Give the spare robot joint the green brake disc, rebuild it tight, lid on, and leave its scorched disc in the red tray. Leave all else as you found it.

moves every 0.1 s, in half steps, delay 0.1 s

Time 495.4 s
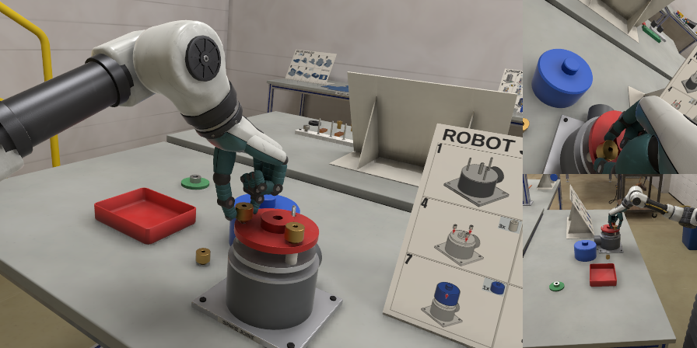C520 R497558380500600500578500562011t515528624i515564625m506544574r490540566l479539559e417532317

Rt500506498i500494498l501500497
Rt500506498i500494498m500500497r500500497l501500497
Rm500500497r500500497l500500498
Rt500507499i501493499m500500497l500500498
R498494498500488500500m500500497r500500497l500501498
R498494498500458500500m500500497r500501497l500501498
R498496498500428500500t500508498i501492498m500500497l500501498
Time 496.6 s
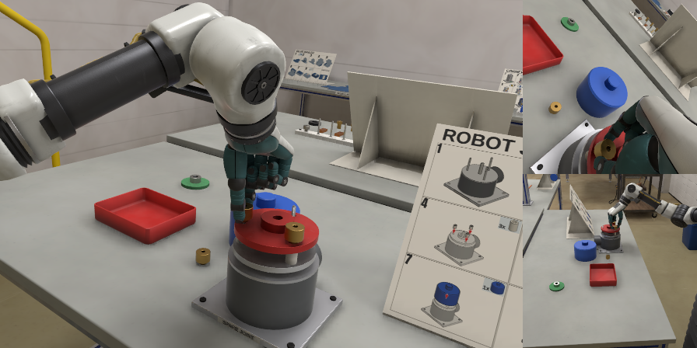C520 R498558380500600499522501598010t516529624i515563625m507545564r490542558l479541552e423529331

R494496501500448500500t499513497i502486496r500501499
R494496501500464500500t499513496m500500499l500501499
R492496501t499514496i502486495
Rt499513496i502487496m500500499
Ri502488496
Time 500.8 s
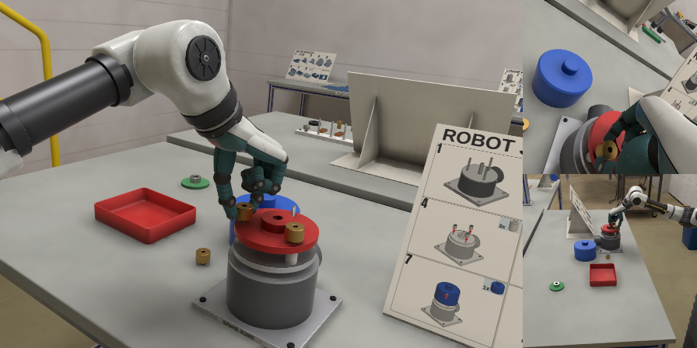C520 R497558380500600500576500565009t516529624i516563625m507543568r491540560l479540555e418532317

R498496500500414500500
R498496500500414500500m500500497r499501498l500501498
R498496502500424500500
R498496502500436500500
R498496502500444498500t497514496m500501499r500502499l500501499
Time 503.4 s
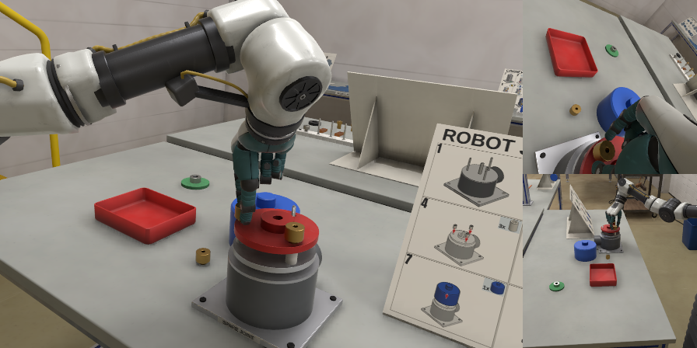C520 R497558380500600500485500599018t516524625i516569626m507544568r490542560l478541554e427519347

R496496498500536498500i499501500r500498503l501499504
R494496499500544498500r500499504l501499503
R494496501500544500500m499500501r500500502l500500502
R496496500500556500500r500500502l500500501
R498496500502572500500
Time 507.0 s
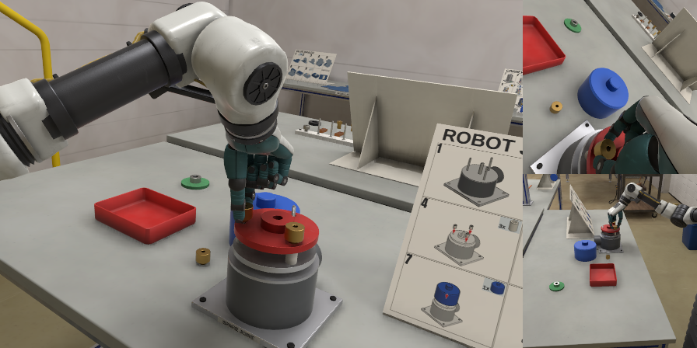C520 R498558380501600499520500598009t518530624i516563624m506545563r490541557l479541551e423529331

R494496503500450500500
R494496503500468500500
hold
R494496503500496500500
hold
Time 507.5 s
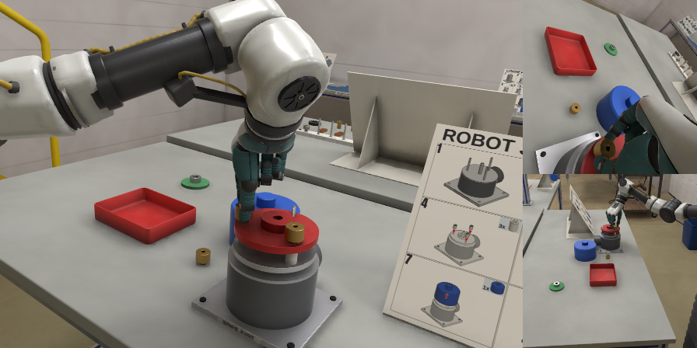C520 R497558379500600500486500599009t517530624i516563624m506545563r490542556l478542551e427520346

hold
Rr500501500
Rt499506499i501495499
Rt500499500i500501500r500499500
Rt500498500i500503500r500499500
Rt500497500i500504500
hold
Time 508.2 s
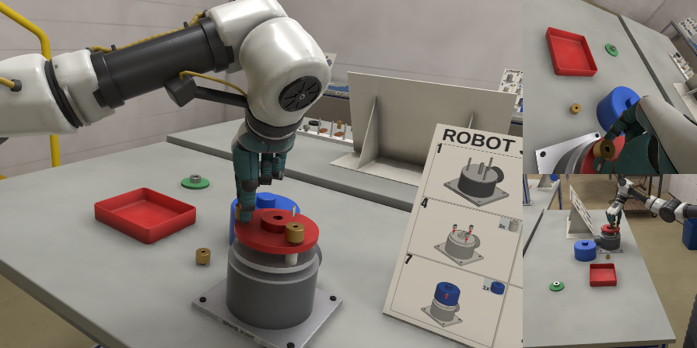C520 R497558380500600500486500599012t517528624i516564624m506545563r490542556l478542551e427519347

Ri500501500
hold
Rt500500499
hold
R492494501
R494494501500514500500
R494496499500532500500
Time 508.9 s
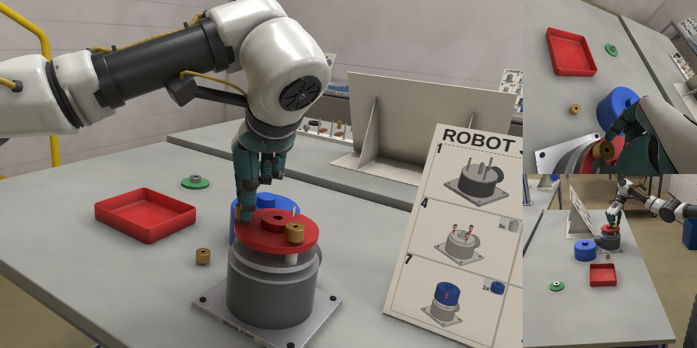C520 R497557380500600500486500599016t517525624i516567625m506545563r490542556l478542551e427519347

R494498497500546500500t500501500
R494496499500552500500
R494494499500562500500t500499500m500500501l500500501
R494496501500576500500r500500501
R494498501502584500500m500499502r500500502
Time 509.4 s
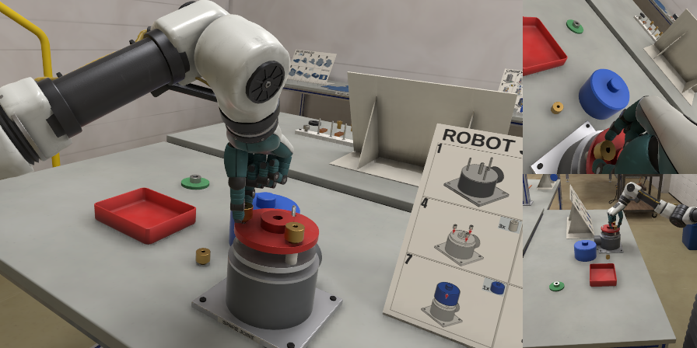C520 R497557380500600499530501595016t517525624i516567625m506545564r490542556l478541551e422529330

R494496503502588500500t499499501i500502501m500499505r500500504l500499501
R494496503502580500500m500500506r500499503l501498505
R496496502502552498500t498500501i499502501m500500506r500499506l500499504
Rt499500500m500500505l501498504
Rr500500504l501499503
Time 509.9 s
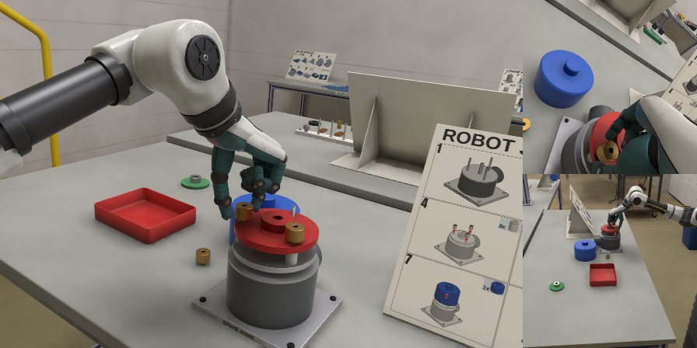C520 R497557381500600500578500562018t516524625i515570626m506544571r490540562l478540555e417532317

Rm500500502l501499503
Rt499502500i500497500m500500502r500500502l500500503
Rt499505500i500493500
Rt500505500
Rt500505500
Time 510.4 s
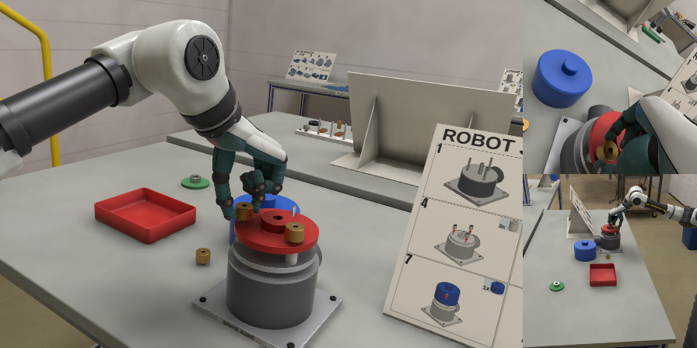C520 R497558380500600500578500562013t515527624i515566626m507543574r490540566l479539560e417532317

Rt501504499i501495498l500500499
Rt501508498i502490497m500500497r500500497l500501498
Rt500505498i501493498l501500497
Rt500506499m500500497r500500497l501501497
Rm500500497r500500497
R496496498500480500500i501493498m500500497l500500498
R498496498500448500500t500508498i501492498m500500497r500500497l500500498
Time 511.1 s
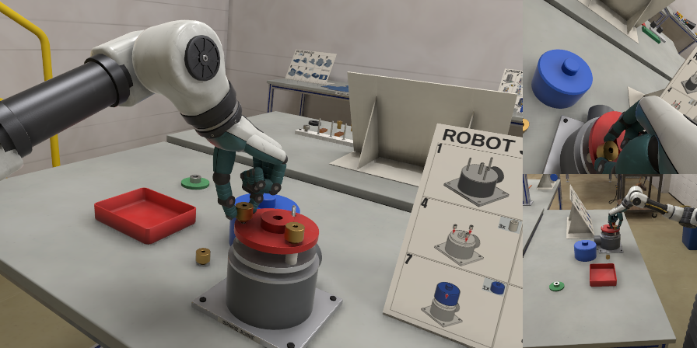C520 R497558381500600500578500562010t515529624i515563625m507544571r490540562l479540556e417532317

R500496498500422500500m500500497r500500497l500500498
R500496498500412500500t500509498i502490498m500500497l500501498
R498496500500412500500t499510497i502490497m500500497r500501498l500501498
R498496500500422500500t498511497i501489497m500500497r499501498l500501498
R498496500500434500500t497509497i501491497
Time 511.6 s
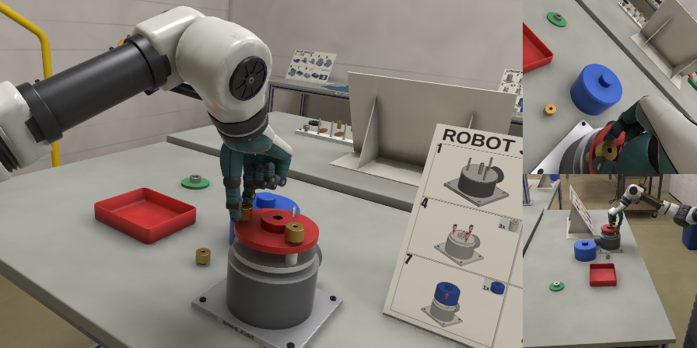C520 R497558380500600500531500595009t517529624i516562626m507544566r490541559l479540553e421530327

R498496500500440500500t497508498i501493498m500501498r499501498l500501499
R496496500500452498500t496507498i501494498
R494496503500472500500t498509498i501491498m500501500r500501500
R494496501498490500500t498512497i501489497r500501500
Rt499515496i502487496
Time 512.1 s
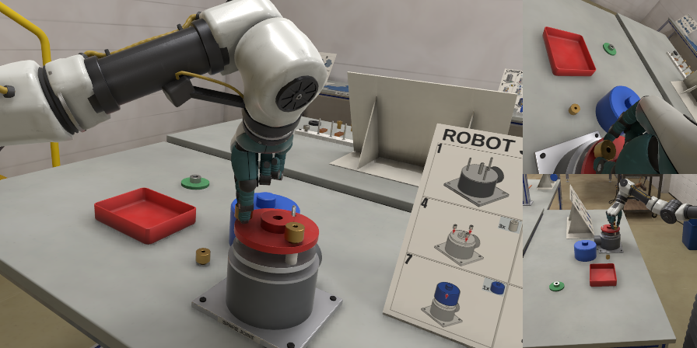C520 R497558380500600500487500599010t516528624i516562625m507545563r490542556l478542551e427521345

Rt498512497i502489497m500500499r500501499
Rt498508498i501493498
R494492501t497506499i500495499m499500500
R494488501t497505499i500496499m500500502r500499501l500499501
R494486501t497504499i500497499m500499504r500499503l501499502
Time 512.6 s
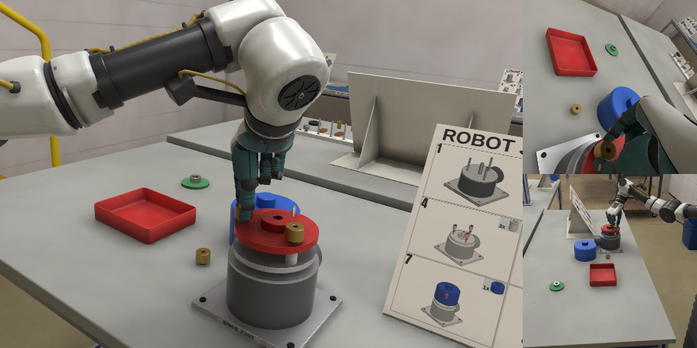C520 R497557380500600500486500599010t516528625i516562626m507545563r490543556l478542551e427520347

R494486501t499504499m500499504r500499504l501499503
R494486501i500498499m500499504l501499503
R494486501t500503499m500500503r500499503l500499503
R494484501m500500503
R492484501t501507498i501496499
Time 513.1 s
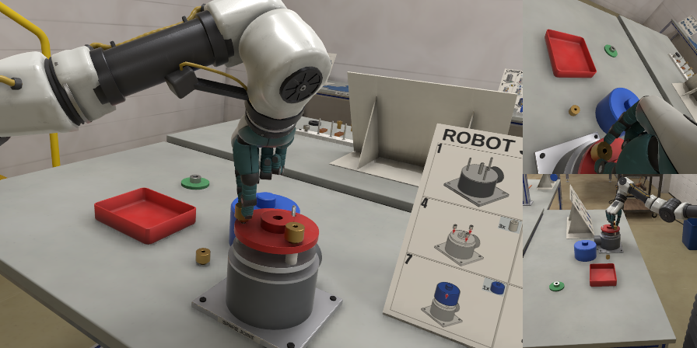C520 R497556380500600500486500599011t514527625i515562625m507543568r490541561l479540555e427519347

R492482501t501511497i501492498m500500499r500500499l500501499
R492484499t502507499i501494499m500500497r500501497l501501498
R494484499t500498501i499505501m499500505r500499504l501499503
R494498499l501498503
hold
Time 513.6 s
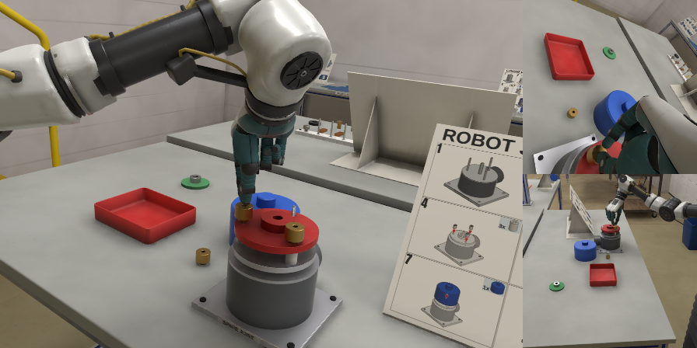C520 R497552380500600500486500599000t515535623i516557624m507543569r490541561l479540555e427518347

Rt500498501l500500502
hold
hold
R496498498500514500500t500493500i499507500
R496498496500530500500t500492500i499508500
R493498495500538498500i500507500
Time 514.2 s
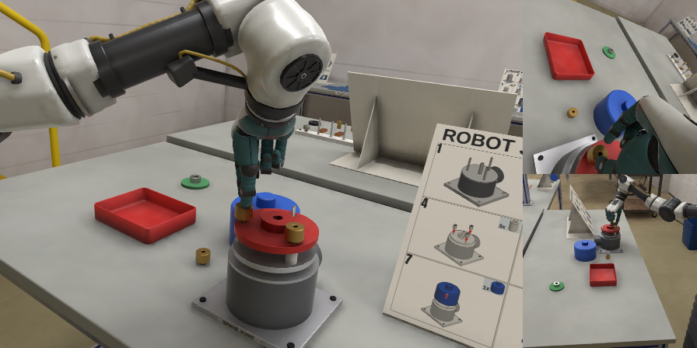C520 R497553380500600500489500599010t515530625i515564625m506544574r490540566l479539559e427519346

R493496495500538498500
R494498497502536500500
R496500498502538500500
R498500500502538500500
R498500500500538500500
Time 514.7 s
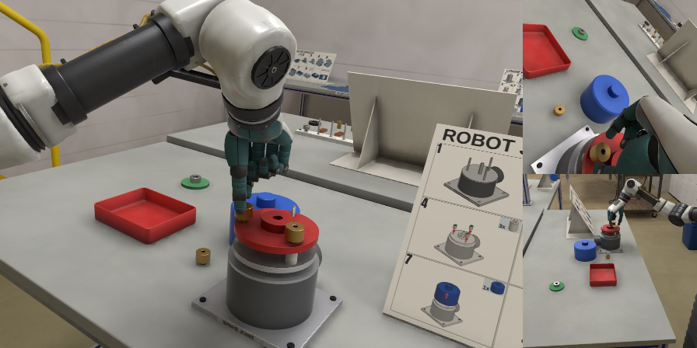C520 R497554380500600499521501598020t515523625i515571625m506544575r490540566l479539560e423527330

R498500498500538500500
R496502498500538500500
R496500500502536500500
R496502502502536500500
R498504500500538500500
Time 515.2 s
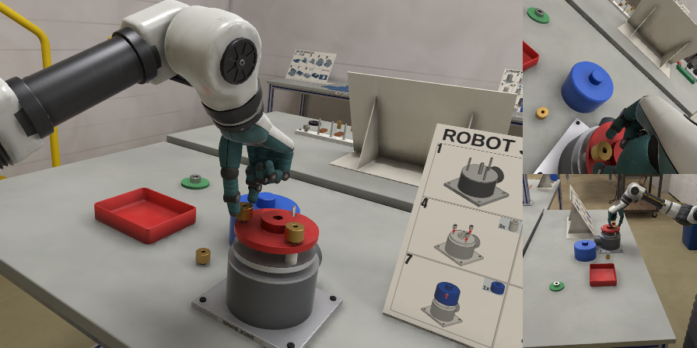C520 R497555380500600500551500586020t515523625i515571625m506544575r490540566l479539560e420529320

R498508500500538500500
R498508500500538500500
R496508500500536498500
R496504500500522498500
hold
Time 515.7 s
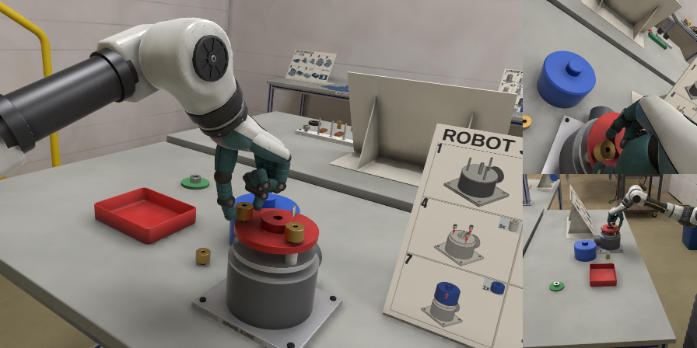C520 R498557380500600500576500565020t515523625i515571625m506544575r490540566l479539560e418532317

R498496500500502500500
hold
hold
hold
Rt501506500i500495500
hold
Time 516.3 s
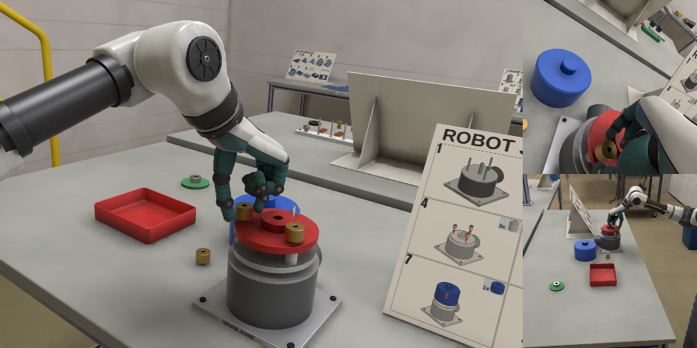C520 R498558380500600500579500562020t515523625i515571625m506544575r490540566l479539560e417532317

Rt500506500
Rt500504500i500495500
Rt500504499i500497499m500500499
Rt501509498i501492498m500500497r500501498l500500498
Rt501514496i501489496r500500497l500500497
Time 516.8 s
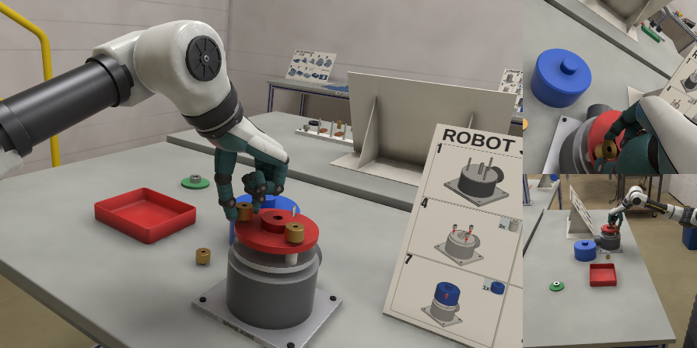C520 R498558380500600500579500562011t515528625i516564625m506544573r490540565l479539559e417532317

Rm500500497l501500497
Rt501515496i501488497m500500497r500500497l501501497
Rm500500497r500500497
Rm500500497l500500498
Rm500500497r500500497l500500498
R498496500500482500500m500500497l500500498
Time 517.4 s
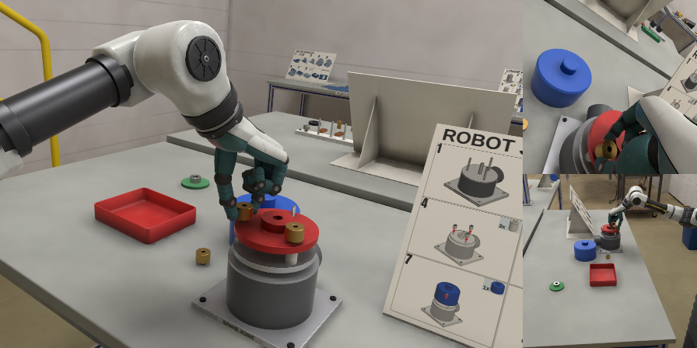C520 R498558380500600500579500562009t515529624i515563625m506544569r490540561l479540555e417532317

R498496500500450500500
R498496498498424500500m500500497r500501498l500501498
R498496498500414500500
R496496500500414500500
R496496500500422500500t498513496i502488496m500501498r500501499l500501499
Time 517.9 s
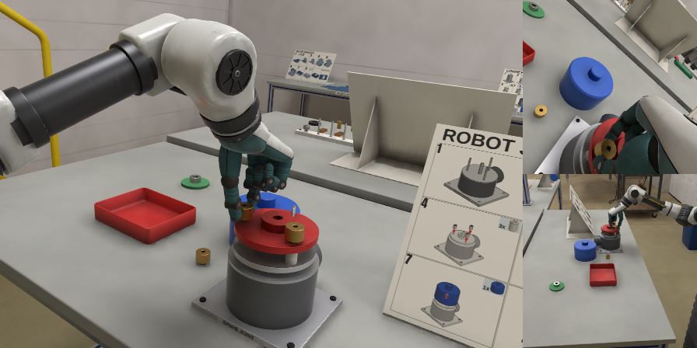C520 R498558380500600499546501589009t517530624i515563625m506544564r490541557l479540552e420530322

R496496500500434500500
R496496500500442500500
R494496501500452500500t498513496r499501499
R494496501498470500500
R494496501
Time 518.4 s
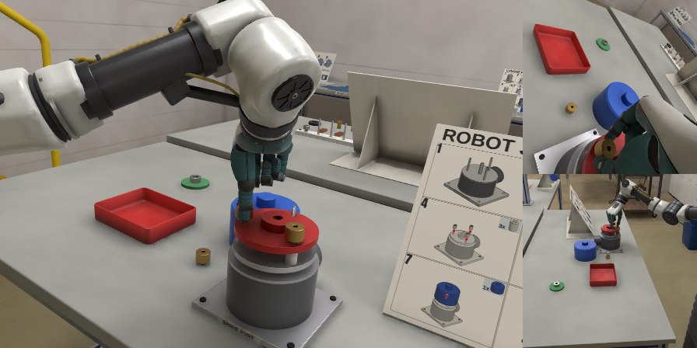C520 R497558379500600500491500600009t517530624i515563625m506545562r490542556l478541551e426522343

hold
hold
R494494499
R494492499500500500500
R494490499
